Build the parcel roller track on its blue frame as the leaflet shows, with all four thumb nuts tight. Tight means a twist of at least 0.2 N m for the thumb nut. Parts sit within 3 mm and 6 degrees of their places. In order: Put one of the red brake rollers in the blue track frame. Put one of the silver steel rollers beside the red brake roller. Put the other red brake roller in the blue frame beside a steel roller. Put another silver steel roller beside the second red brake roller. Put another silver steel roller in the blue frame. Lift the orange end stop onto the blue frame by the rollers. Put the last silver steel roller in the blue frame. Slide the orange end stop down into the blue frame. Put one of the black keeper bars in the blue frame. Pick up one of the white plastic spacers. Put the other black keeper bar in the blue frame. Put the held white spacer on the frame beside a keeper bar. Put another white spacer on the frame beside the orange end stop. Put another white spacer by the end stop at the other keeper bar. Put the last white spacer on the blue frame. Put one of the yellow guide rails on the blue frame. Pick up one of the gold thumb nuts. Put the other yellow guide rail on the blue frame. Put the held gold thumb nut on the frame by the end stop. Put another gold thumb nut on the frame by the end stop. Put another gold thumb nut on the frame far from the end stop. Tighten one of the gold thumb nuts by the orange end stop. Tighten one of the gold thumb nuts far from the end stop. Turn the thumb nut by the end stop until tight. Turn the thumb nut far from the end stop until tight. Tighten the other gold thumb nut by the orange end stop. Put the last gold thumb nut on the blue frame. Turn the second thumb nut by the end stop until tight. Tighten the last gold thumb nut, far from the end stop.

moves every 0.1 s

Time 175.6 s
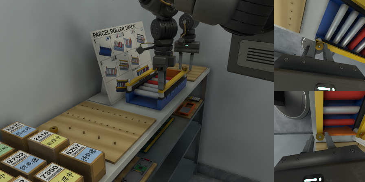C523 R558586517499600500402499519036e599485550 L524586459500600500543500590024e479488430

R500499500500434500500 L500498500501566500500
R500499501500433500500 L500498501501567500500e500499499
R500499500500433500500 L500498501501567500500
R500500500500433500500 L500499501501568500500
R500500499500434500500e497490493 L500499501501567500500e500499499
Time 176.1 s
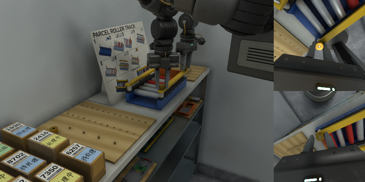C523 R558586517500600499439500420036e598480548 L524586459500600500600500501024e479489430

R500501500500433500500 L500499501501566500500
R500501500500433501500 L500499501501566500500
R500500500500433501500e497490492 L500499501501567500500e499500498
R500499500500447500500 L500499501501554500500
R500500500500470500500 L500499501501530500500
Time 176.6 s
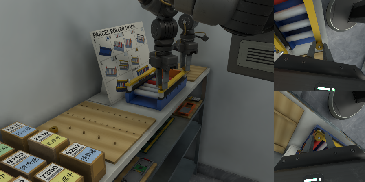C523 R558586517500600500540500408036e597476544 L524586459500600500550500413024e479489430

hold
hold
hold
R500499500500476500500e501505503 L500499501500524500500
R500499500501451500500 L500498501500549500500
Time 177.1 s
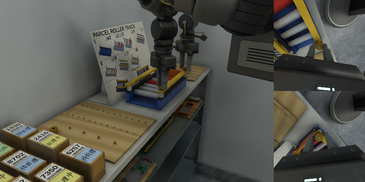C523 R558586517500600500556500417036e597476544 L524586459500600500534500406024e479489430

R501500500501435500500 L500498501500565500500
R501500500500433500500e500501501 L500498501501567500500e500499499
R500500500500434500500 L500498501501567500500
R500500501500433500500 L500498501500563500515
R500500501501433500500 L500498501500540500512
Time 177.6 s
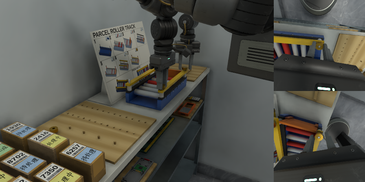C523 R558586517500600500599500512036e597476544 L524586459500600500432500426024e478490429

R500500500500438500477 L500498501501510500500
R500500500500461500500 L500499500500475500500e501496500
R501500500500490500500 L500500500500450500500
R502500501500525500500 L500500501500437500500
R502500501500550500500 L500500500500434500500
